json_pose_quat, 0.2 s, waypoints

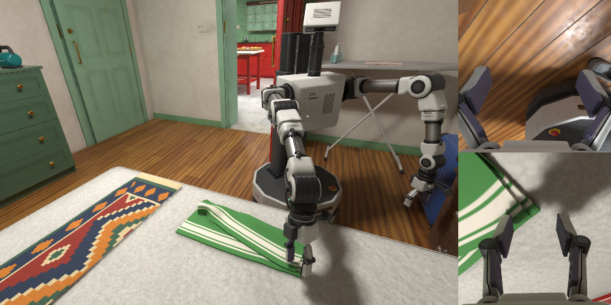R 743 -519 558, 20 -10 -97, 97 16 19, 52. L 563 248 407, 0 0 -100, 0 -100 0, 96. Camera 1101 -828 1122, -85 29 -45, 33 94 -3
{"right": {"position": [0.743, -0.519, 0.558], "rotation": [0.111, 0.649, 0.752, 0.027], "gripper": 0.052}, "left": {"position": [0.563, 0.248, 0.407], "rotation": [0.001, -1.000, 0.000, 0.000], "gripper": 0.096}}

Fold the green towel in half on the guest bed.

{"right": {"position": [0.743, -0.519, 0.559], "rotation": [0.114, 0.648, 0.752, 0.028]}, "left": {"rotation": [0.002, -1.000, 0.000, 0.000]}}
